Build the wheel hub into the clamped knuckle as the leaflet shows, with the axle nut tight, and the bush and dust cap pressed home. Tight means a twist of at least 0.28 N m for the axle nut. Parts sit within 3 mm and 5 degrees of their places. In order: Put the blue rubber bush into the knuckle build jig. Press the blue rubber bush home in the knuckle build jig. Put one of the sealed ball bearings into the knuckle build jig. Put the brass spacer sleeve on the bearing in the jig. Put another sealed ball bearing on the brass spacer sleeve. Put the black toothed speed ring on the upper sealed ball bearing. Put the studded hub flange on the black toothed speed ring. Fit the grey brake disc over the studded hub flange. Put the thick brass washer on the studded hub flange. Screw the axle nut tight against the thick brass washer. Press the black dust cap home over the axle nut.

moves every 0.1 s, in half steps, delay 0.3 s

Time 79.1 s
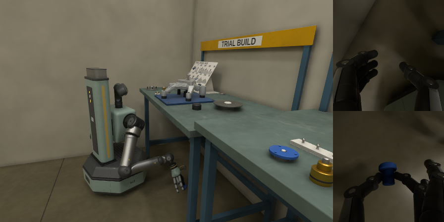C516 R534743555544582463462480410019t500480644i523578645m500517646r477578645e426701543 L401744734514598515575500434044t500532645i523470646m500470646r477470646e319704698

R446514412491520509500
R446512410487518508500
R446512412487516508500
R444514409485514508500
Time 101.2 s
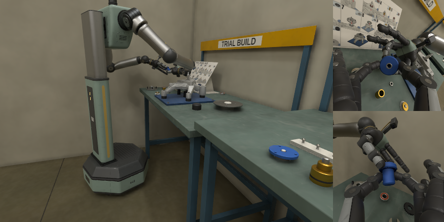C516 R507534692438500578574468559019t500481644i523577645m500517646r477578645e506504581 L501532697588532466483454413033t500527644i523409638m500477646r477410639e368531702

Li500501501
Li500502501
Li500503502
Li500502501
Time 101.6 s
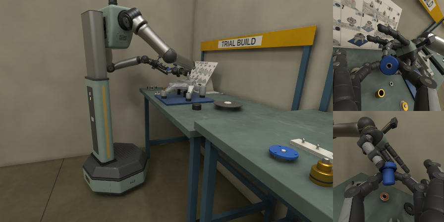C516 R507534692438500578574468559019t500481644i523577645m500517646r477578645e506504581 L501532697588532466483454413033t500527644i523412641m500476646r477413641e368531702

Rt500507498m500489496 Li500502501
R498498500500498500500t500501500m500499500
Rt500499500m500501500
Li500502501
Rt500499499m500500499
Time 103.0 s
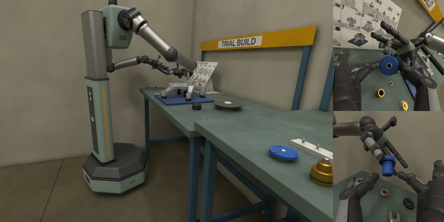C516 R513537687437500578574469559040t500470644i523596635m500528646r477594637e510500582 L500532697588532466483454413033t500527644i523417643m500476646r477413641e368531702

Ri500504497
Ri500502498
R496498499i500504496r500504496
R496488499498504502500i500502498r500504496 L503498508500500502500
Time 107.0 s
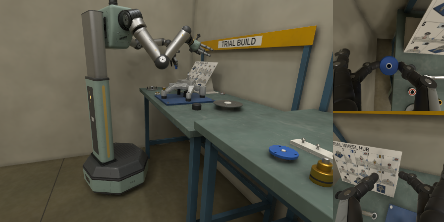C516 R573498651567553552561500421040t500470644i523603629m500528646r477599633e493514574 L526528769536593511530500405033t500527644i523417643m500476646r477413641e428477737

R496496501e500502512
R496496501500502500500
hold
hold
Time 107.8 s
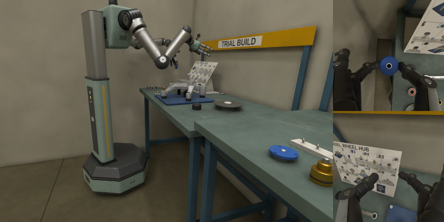C516 R573498651567553551560500420040t500470644i523603629m500528646r477599633e493514576 L526527769536593511530500405033t500527644i523417643m500476646r477413641e428477737

B488492466
B485490456
L497494492502500500500 B482488446
B479487438
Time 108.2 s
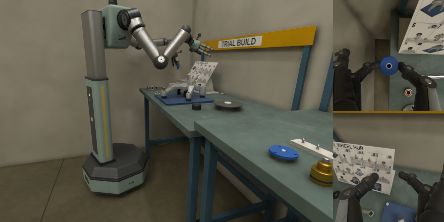C516 R573498638570553547555500417040t500470644i523603629m500528646r477599633e489514566 L533528758537593508524499403033t500527644i523417643m500476646r477413641e434477732

R496498499 B476486431
B475485426
L494496501500500500500 B474484422
L494496499 B473483422
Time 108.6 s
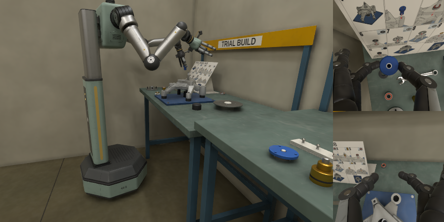C516 R568498594578553534540500408040t500470644i523603629m500528646r477599633e472514540 L551528719537593502506500400033t500527644i523417643m500476646r477413641e449477712

B473483422
B475485426
B476486429
B479487436
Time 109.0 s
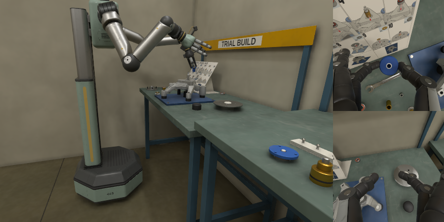C516 R551498541583553515517500402040t500470644i523603629m500528646r477599633e445514511 L563527667537593494483500401033t500527644i523417643m500476646r477413641e462477684

B482488444
B485490453
B488492463
L497498504 B491494475
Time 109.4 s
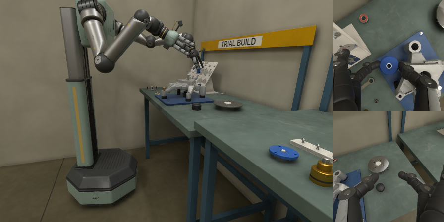C516 R526498501585553498498500400040t500470644i523603629m500528646r477599633e417514492 L563527622535593487464500407033t500527644i523417643m500476646r477413641e468476659

B495497486
hold
hold
hold
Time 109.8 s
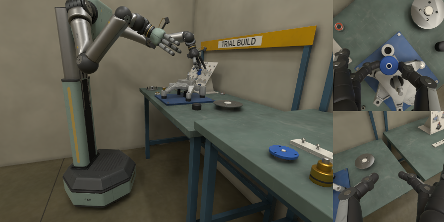C516 R514498486584553491489500401040t500470644i523603629m500528646r477599633e405514486 L561527604534593484456500410033t500527644i523417643m500476646r477413641e469476648

hold
hold
hold
hold
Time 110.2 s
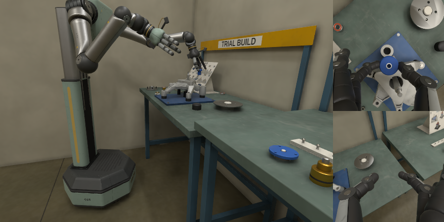C516 R515498486584553491489500401040t500470644i523603629m500528646r477599633e405514486 L561528604534593484456500410033t500527644i523417643m500476646r477413641e469476648

hold
hold
hold
L504510501
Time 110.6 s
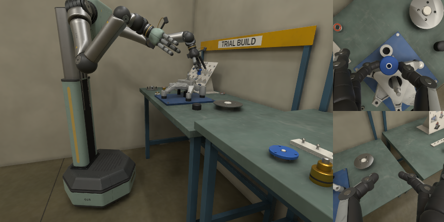C516 R514498486584553491489500401040t500470644i523603629m500528646r477599633e404514486 L561528604534593484456500410033t500527644i523417643m500476646r477413641e469477648

L510524499
L516538498
L521544497
L523548497
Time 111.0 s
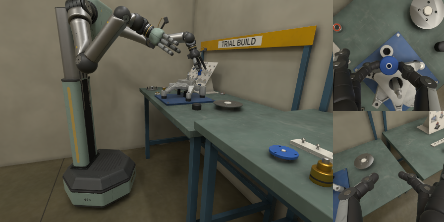C516 R514498486584553491489500401040t500470644i523603629m500528646r477599633e405514486 L563530604533593484456500410033t500527644i523417643m500476646r477413641e469476647

L522546499
L514542502
L506536503
L500526502e498500486
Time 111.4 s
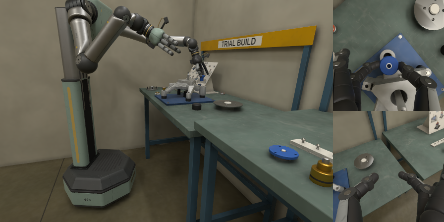C516 R514498486584553491489500401040t500470644i523603629m500528646r477599633e405514486 L568541603533593483456500410033t500527644i523417643m500476646r477413641e470472642

L495520503e495512493
L494524503e493518495
L494526501e493514491
L492528503e495510489
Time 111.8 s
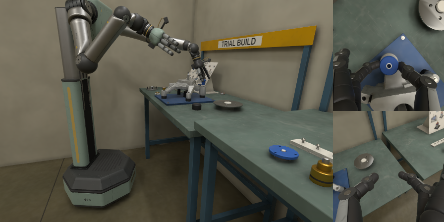C516 R514498486584553491489500401040t500470644i523603629m500528646r477599633e405514486 L570548603533593484456500410033t500527644i523417643m500476646r477413641e470471639

L491532505e497504490
L498516502e499500492
Le499500496
hold
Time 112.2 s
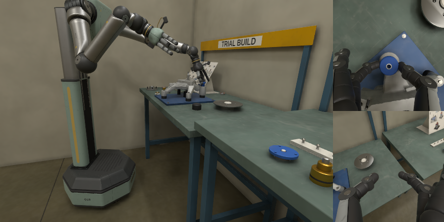C516 R514498486584553491489500401040t500470644i523603629m500528646r477599633e405514486 L569553603533593484456500410033t500527644i523417643m500476645r477413641e469474638

hold
Lt500488497i500501500m500516495
Lt500496499m500506499
Lt500501500i500499500m500499500
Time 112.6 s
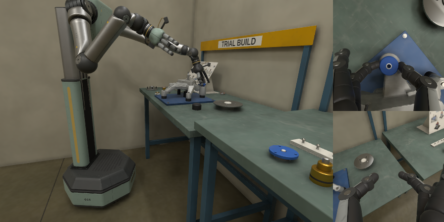C516 R514498486584553491489500401040t500470644i523603629m500528646r477599633e404514486 L569554602533593484456500410033t500527644i523417643m500476646r477413641e469474638

Li500499500
Lt500501500
Lm500500499
L494494503t500501500m500499500
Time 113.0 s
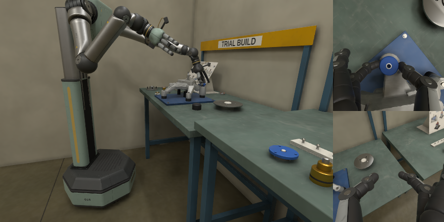C516 R514498486584553491489500401040t500470644i523603629m500528646r477599633e404514486 L570553602534593484456500410037t500529645i523416643m500474646r477413641e469474638

L494486503
L494476503i500480486m500500501r500485488
L494474503m500503501
L493480505
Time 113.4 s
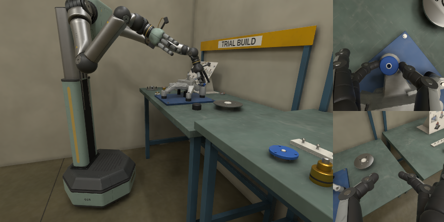C516 R514498486584553491489500401040t500470644i523603629m500528646r477599633e404514486 L570552603534593484456500410038t500530645i523417643m500474646r477413641e468474638

L494488503m500505500
L494494501m500505500
L494502501m500505500
L494510503t500496500i500501500m500505499
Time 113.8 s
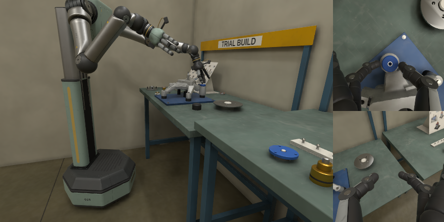C516 R514498486584553491489500401040t500470644i523603629m500528646r477599633e404514486 L570549603534593484456500410036t500530645i523398630m500477647r477398630e468475640

L494512503t500490498i500504503m500513495r500504503
L495512503t500498500i500499499m500501500r500499500
L495514503t500497500e499498490
L492518501t500497501m500495502
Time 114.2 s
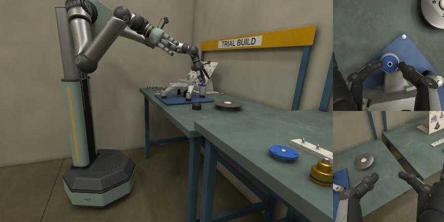C516 R514498486584553491489500401040t500470644i523603629m500528646r477599633e404514486 L569551603534593484456500410025t500527644i523400631m500484645r477399630e468475639

L492520501t500497501m500497501
L492526503t500497501
L491530505t500497501e497506490
L491536507t500498500i500501501m500507499r500502502
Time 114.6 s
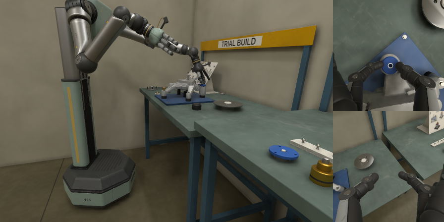C516 R514498486584553491489500401040t500470644i523603629m500528646r477599633e404514486 L570552602534592483456500410023t500523644i523397629m500482646r477397629e468474638

Lt500498500i500505504m500508498r500504504
L491536507i500506505r500505504
Li500506505
Li500504504r500502502
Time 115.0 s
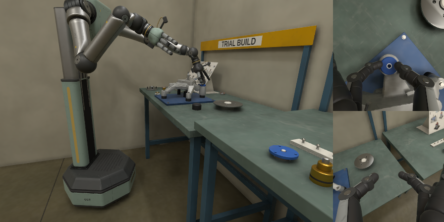C516 R513498486584553491489500401040t500470644i523603629m500528646r477599633e405514486 L570553602535592482456499410022t500521643i523399630m500481646r477398630e469473636

Li500504503r500504503
hold
L491532505i500500499r500502501
L491510505t500500501i500496497m500503500r500498498e485540506
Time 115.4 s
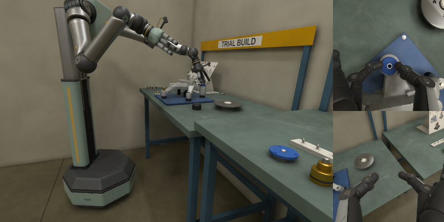C516 R514498486584553491489500401040t500470644i523603629m500528646r477599633e405514486 L570553602535592482456499410022t500521643i523404635m500481645r477403634e469473636

L491486507t500502502i500493495m500498501r500494495e480556515
L493468505t500508502i500493495m500491501r500493494
L494448503502498498500t500512501i500495496m500487501r500494495
L492424503501494496500t500513500m500486500
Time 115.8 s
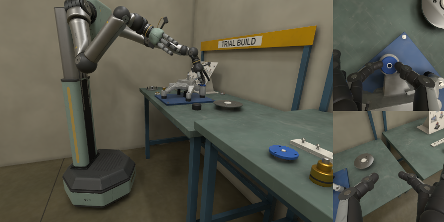C516 R515498486584553491489500401040t500470644i523603629m500528646r477599633e405514486 L570552602533593483456499410023t500522644i523402633m500481646r477403634e466480638

L489406505499490494500t500511500m500489500
L493396507499486494500
L490400511501484494500
L477416533499482492500
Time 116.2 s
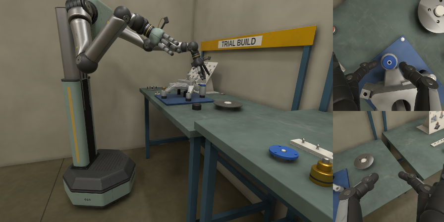C516 R514498486584553491489500401040t500470644i523603629m500528646r477599633e404514486 L569537603537592485460501408049t500534645i523398629m500467646r477398629e464486640

L457440561499480490500
L444470585499480490500
L439496592501484492500
L439518592501486494500
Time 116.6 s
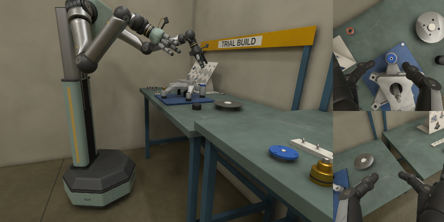C516 R515498486584553491489500401040t500470644i523603629m500528646r477599633e405514486 L565519609544589490473503404056t500538645i523397629m500464646r477398629e459494640

L441528589501488496500
L441536587501490496500
L443538587501490494500
L443538587501488494500e444544526
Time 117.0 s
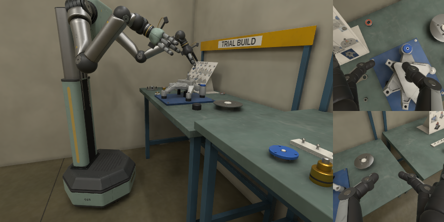C516 R514498486584553491489500401040t500470644i523603629m500528646r477599633e405514486 L552521629550586495484504401056t500538645i523397629m500464646r477398629e446510645

L441538587499488494500e444538524
L441538587499488494500e438536526
L441538587501488496500
L441538589501486496500
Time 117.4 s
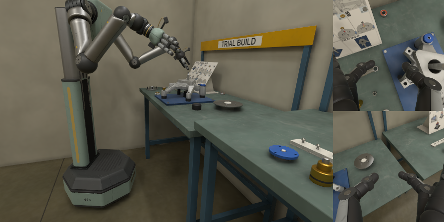C516 R514498486584553491489500401040t500470644i523603629m500528646r477599633e405514486 L540529647554584499492505400056t500538645i523397629m500464646r477398629e432520650

L442538585501486494500
L442538585501488494500
L442536585499488494500
L442536585499488494500
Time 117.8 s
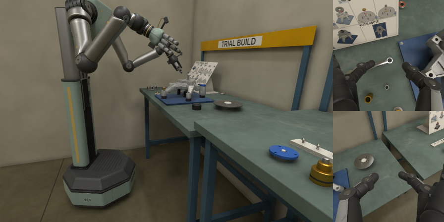C516 R514498486584553491489500401040t500470644i523603629m500528646r477599633e405514486 L528537666558582505502505400056t500538645i523397629m500464646r477398629e418527656

L442538585501488494500e434512535
L442538585501488494500e436508537
L441536587501490494500e442506526
L442538585501492496500e447504519
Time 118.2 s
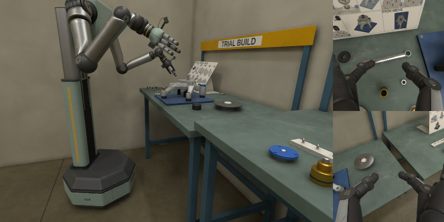C516 R514498486584553491489500401040t500470644i523603629m500528646r477599633e405514486 L516546684561579510511504401056t500538645i523397629m500464646r477398629e403531660

L442538583501492496500e449500521
L442542583501490496500
L444544583501488494500
L451548572499484492500
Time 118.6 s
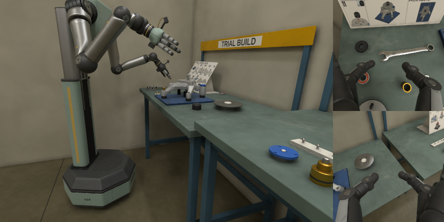C516 R514498486584553491489500401040t500470644i523603629m500528646r477599633e405514486 L504554702563577514517504402056t500538645i523397629m500464646r477398629e392532664

L457550559499482490500
L473546533501486492500
L491540509503492496500
L498524500
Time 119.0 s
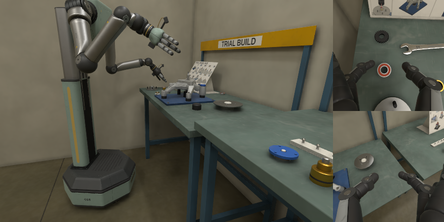C516 R514498486584553491489500401040t500470644i523603629m500528646r477599633e405514486 L494564718565573520528502404056t500538645i523397629m500464646r477398629e380531667

L498506498500498498500
L498500500
hold
L500500500
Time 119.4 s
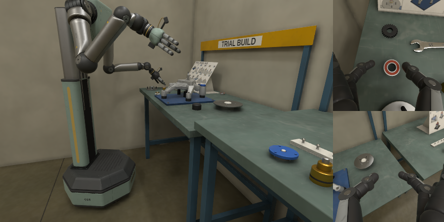C516 R514498486584553491489500401040t500470644i523603629m500528646r477599633e405514486 L493570720566572523531502405056t500538645i523397629m500464646r477398629e377531665

L501512496
L503524492
L503528494
L501526496
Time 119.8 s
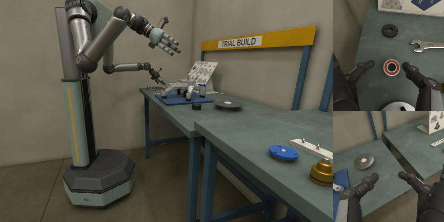C516 R514498486584553491489500401040t500470644i523603629m500528646r477599633e405514486 L494571719566572523532502405056t500538645i523397629m500464646r477398629e377531665

L498522498
L498518500t500498500m500502500
L498512500t500495500m500505500
Lt500491500m500508500
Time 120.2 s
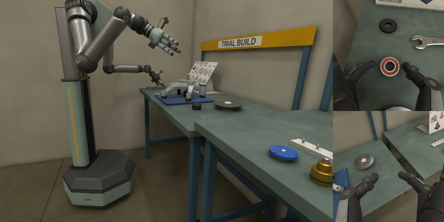C516 R514498486584553491489500401040t500470644i523603629m500528646r477599633e405514486 L494577718566572523532502405056t500538645i523397629m500464646r477398629e377531664

Lt500493500
Lt500495499i500501500m500507499r500501501
Lt500490498i500503503m500515497r500504504
Lt500485496i500506505m500522493r500506505
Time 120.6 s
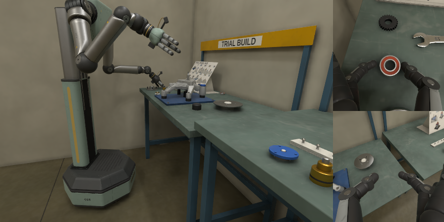C516 R514498486584553491489500401040t500470644i523603629m500528646r477599633e405514486 L494579718566572523532502405044t500532645i523397629m500470646r477398629e377531664

Lt500485496i500506505m500521493r500506505
Lt500484496i500506505m500522493r500506505
L500500500i500506505r500506505
Li500507505r500506505
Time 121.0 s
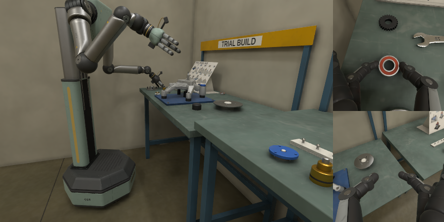C516 R514498486584553491489500401040t500470644i523603629m500528646r477599633e405514486 L494579718566572523532502405037t500529645i523403634m500474646r477401632e377531664

L500496500r500506505
L498482500r500507505e499500508
L500466498498502500500i500504502r500508506
L504452484498510500500
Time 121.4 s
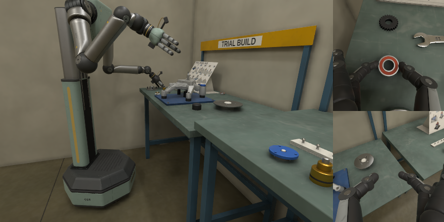C516 R514498486584553491489500401040t500470644i523603629m500528646r477599633e405514486 L494578718565572524532502405037t500528645i523410639m500474646r477403634e377531664

L511442465500516500500i500504502r500505503
L518444444500516500500i500505503r500502501
L527448425500514500500
L530454415500512500500i500504502r500502501
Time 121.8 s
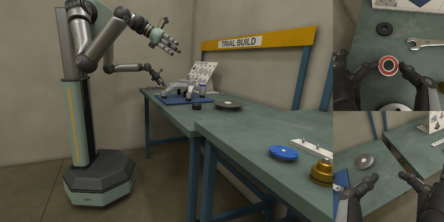C516 R514498486584553491489500401040t500470644i523603629m500528646r477599633e405514486 L495569714567572519526502403037t500528645i523414641m500474646r477411640e377531665

L528456415498510500500i500502501r500504502e514502484
L528456415498510500500
L530458415500508500500i500501500r500504502
L530460413500510498500r500504502
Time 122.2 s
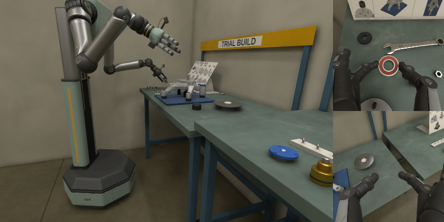C516 R514498486584553491489500401040t500470644i523603629m500528646r477599633e405514486 L501559697568572513517502401037t500528645i523419644m500474646r477414641e380532661

L530460413500512498500
L530458413500512500500i500502501r500503501
L528458415500512500500e531500506
L528460413498512500500r500503501e535500509
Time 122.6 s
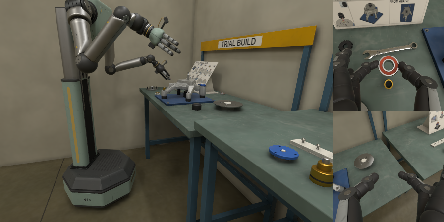C516 R514498486584553491489500401040t500470644i523603629m500528646r477599633e405514486 L508550677569572508509502400037t500528645i523420644m500474646r477418644e383532658

L530458415498512500500
L530458413500514500500
L530458413500514498500
L530460413500514498500
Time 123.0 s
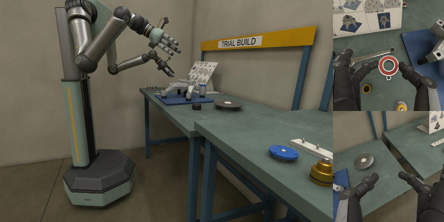C516 R514498486584553491489500401040t500470644i523603629m500528646r477599633e405514486 L514542658569572502501501400037t500528645i523422645m500474646r477422645e391532660

L528458413498512500500
L528458413498512500500
L528458415500514500500
L528460419500512500500
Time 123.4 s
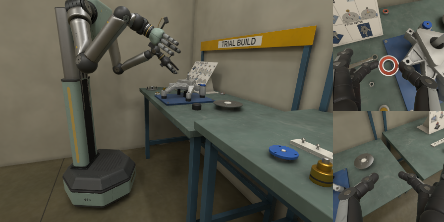C516 R514498486584553491489500401040t500470644i523603629m500528646r477599633e405514486 L521533639569572495491502400037t500528645i523422645m500474646r477422645e402531660

L525464425498512500500
L518472444498508500500
L511480463500506500500
L504488484
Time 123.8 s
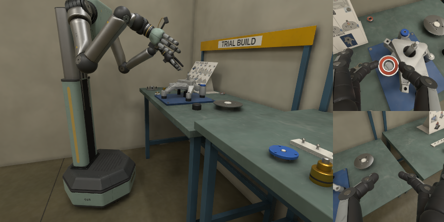C516 R514498486584553491489500401040t500470644i523603629m500528646r477599633e405514486 L527526621568572489482502402037t500528645i523422645m500474646r477422645e414528656

hold
hold
hold
L507500493
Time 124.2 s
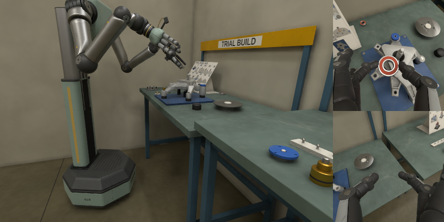C516 R514498486584553491489500401040t500470644i523603629m500528646r477599633e405514486 L529523616568572487480502402037t500528645i523422645m500474646r477422645e418527654

L519502482
L528502474
L533502468
L535502465
